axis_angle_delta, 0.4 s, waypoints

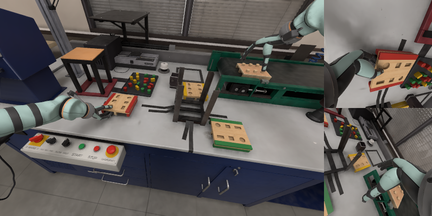R 595 -471 292, 0 0 -100, 99 14 0, 81, tips 13 -10 103, 20 89 104, 5 90 105. L 684 122 50, 65 -74 -17, 8 -16 98, 6, tips 14 -38 103, 20 -58 104, 5 -56 105. Base. Head -12 32. Camera 195 -19 494, 70 -17 -69, -19 -98 4

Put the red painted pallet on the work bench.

right position: 0.0 0.0 0.0; thumb: 0.0 0.0 0.0; index: 0.0 0.0 0.0; middle: 0.0 0.0 0.0
left position: 0.1 -0.1 -0.4; rotation: 0.72 0.70 0.00 5.2; gripper: 0.0; thumb: 0.0 -0.5 -0.2; index: 0.0 0.3 -0.1; middle: 0.0 0.4 -0.2
base: 0.0 0.0 0.0
